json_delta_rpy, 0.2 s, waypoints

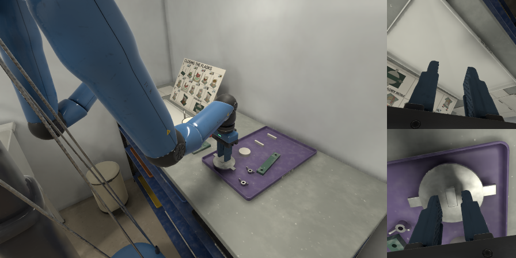R 506 -115 52, -1 0 -100, 14 99 0, 28. L 398 332 189, 39 14 -91, -44 89 -6, 35. Base. Camera -2 -529 580, 56 65 -52, 73 -68 -6

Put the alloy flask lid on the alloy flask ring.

{"right": {"position": {"x": -0.5, "y": -0.4, "z": -12.0}}, "left": {"position": {"x": 0.2, "y": -0.1, "z": 0.0}}, "base": {"forward": 0.0, "left": -0.1, "turn_left": 0.0}}
